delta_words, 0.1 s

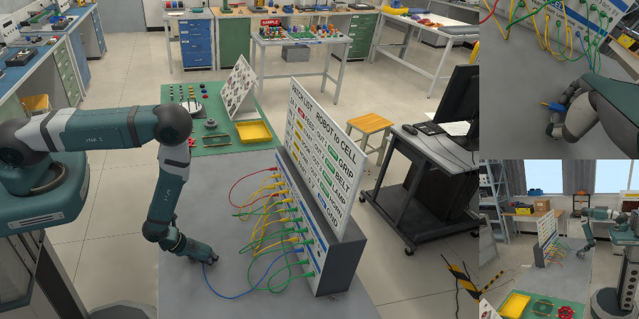R -115 893 651, 5 97 23, 97 0 -22, 12, tips 17 28 107, 17 66 108, 6 43 75. Base. Camera 889, 1 58 81, 100 -1 0

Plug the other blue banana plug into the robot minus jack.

R down 5 away 3 ccw 1 open 1t500500500i499500499m500500500 B500500500
